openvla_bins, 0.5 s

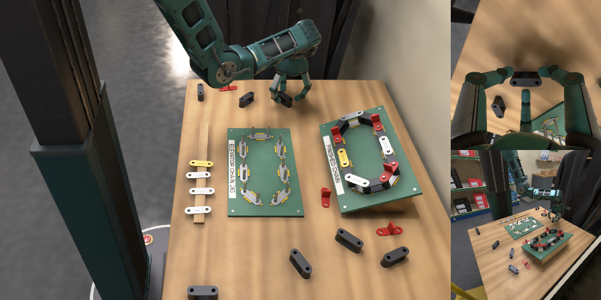R 183 -168 1196, -1 71 71, 16 70 -69, 50, tips 0 -33 152, 29 17 152, -29 17 153. Base. Camera 752, 1 -71 -70

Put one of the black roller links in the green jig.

128 128 128 128 128 128 38 128 140 128 118 122 128 138 122 128 128 128 128
